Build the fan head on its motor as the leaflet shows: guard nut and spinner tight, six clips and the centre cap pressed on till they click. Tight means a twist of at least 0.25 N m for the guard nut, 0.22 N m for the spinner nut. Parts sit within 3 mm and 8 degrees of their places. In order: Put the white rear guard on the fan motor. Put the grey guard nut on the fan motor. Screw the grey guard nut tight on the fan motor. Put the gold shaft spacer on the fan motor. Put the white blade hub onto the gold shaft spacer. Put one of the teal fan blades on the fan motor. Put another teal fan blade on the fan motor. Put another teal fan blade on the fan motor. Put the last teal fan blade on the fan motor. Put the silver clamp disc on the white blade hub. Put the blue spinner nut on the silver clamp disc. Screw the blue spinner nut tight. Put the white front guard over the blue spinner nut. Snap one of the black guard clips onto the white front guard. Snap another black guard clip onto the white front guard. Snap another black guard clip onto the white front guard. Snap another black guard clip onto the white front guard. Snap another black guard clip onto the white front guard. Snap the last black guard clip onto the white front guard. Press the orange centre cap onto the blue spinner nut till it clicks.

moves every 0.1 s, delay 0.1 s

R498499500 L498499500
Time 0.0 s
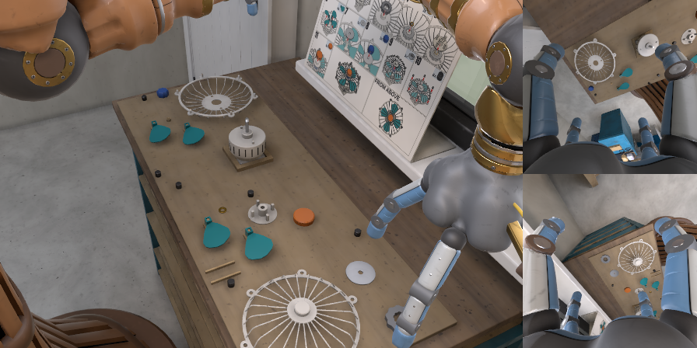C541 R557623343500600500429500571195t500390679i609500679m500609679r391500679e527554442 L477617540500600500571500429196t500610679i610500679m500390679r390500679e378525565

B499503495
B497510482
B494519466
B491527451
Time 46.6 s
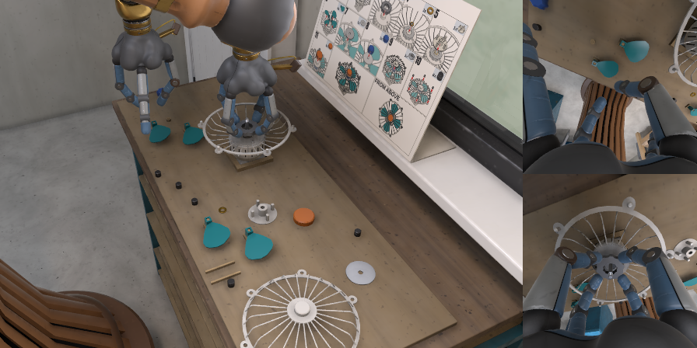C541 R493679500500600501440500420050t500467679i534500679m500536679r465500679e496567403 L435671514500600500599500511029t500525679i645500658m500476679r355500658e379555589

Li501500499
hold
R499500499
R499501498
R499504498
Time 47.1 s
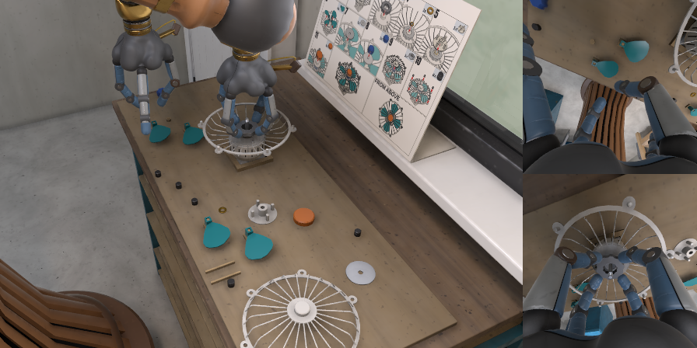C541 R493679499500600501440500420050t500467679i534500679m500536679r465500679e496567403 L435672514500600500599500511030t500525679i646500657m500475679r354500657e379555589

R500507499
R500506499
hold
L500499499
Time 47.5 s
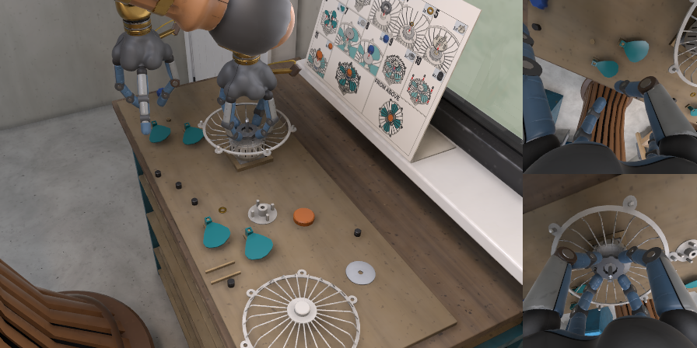C541 R493681499500600501440500420050t500467679i534500678m500536679r465500678e495568403 L435671514500600500599500511030t500525679i646500657m500475679r354500657e379555589

hold
Rm500489496r509500497
R499501499500509500500t500510496i487499495m500485494r514500494
R499501498500523500500m500484493
R499501498500536500500i486500494r514500494
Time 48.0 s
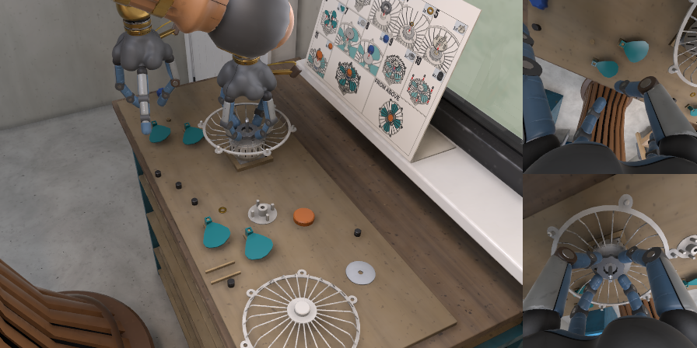C541 R493681499500600501432500426050t500467679i534500678m501536679r465501678e495569403 L435671514500600500599500511030t500525679i646500657m500475679r354500657e379555589

R499501498500544500500e493513498
R499501498500548500500
R499501498500550500500
R499501498500550500500e491517497
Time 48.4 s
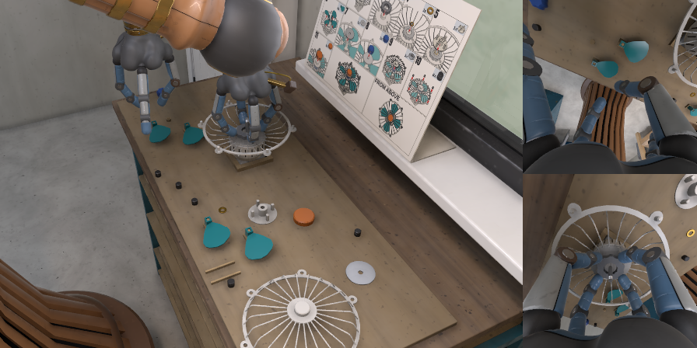C541 R494681499500600501401500484049t500467679i534500678m501536678r465501678e492574401 L435671514500600500599500511030t500525679i646500657m500475679r354500657e379555589

R498501498500550500500
R498501499500550500500
R498501499500550500500e488516500
R498500499500550500500
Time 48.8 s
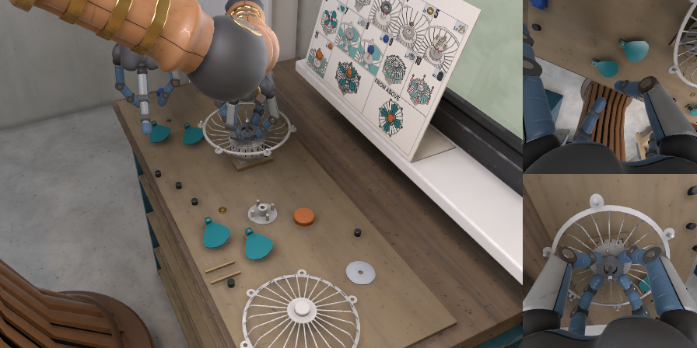C541 R494681499501600500418501557049t500467679i534499678m501536678r465500678e488582398 L435671514500600500599500511030t500525679i646500657m500475679r354500657e379555589

R499501499500550500500
R499501499500551500500i486502495m498485494r513499495
R499501499500552500500e486517500
R499501499500552499500
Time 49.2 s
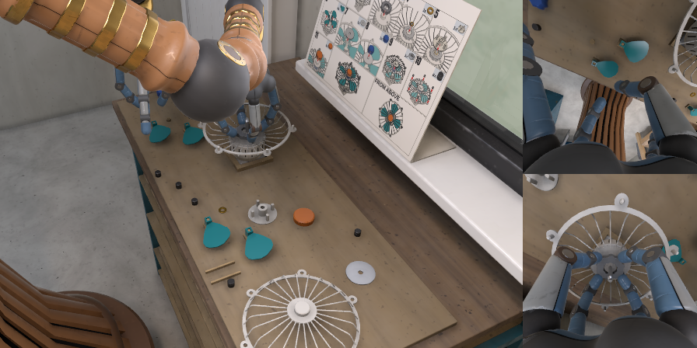C541 R493681499500600499481501598049t500467679i534500678m501536678r465500678e482590397 L435671514500600500599500511030t500525679i646500657m500475679r354500657e379555589

R499501499500552499500
R499501499501552500500e483517501
R499501499501552500500
R499501499500552499500
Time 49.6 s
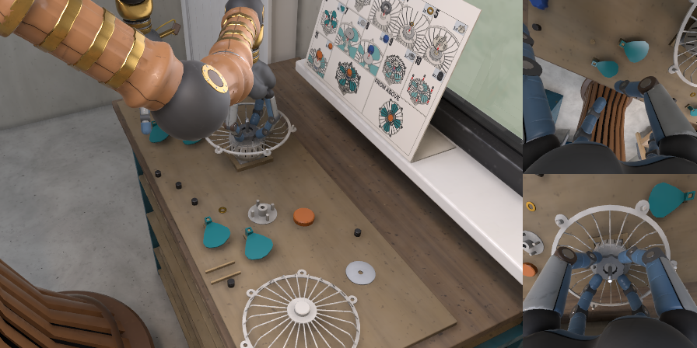C541 R493681499499600499556501583049t500467679i534500679m500536678r465500678e475597397 L435671514500600500599500511030t500525679i646500657m500475679r354500657e379555589

R499501499500552499500e482514505
R499501499500553500500
R499501499500553500500
R499501499500552499500e484512506
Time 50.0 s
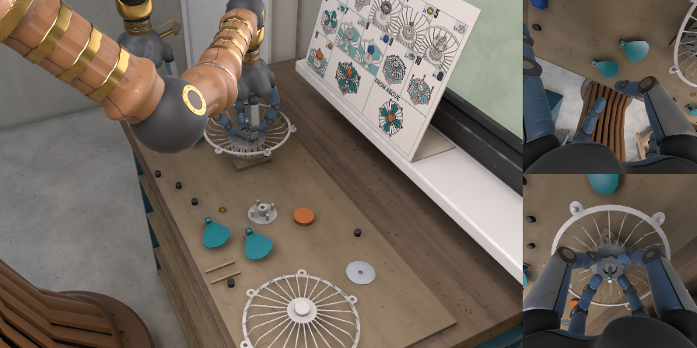C541 R493681499499600499598501518049t500467679i534500679m499536678r465500678e467604398 L435671514500600500599500511030t500525679i646500657m500475679r354500657e379555589

R499501499500552499500
R499501499500552499500
R499501499500552499500e485508507
R499501499500552500500i487500494m500485494r514500494
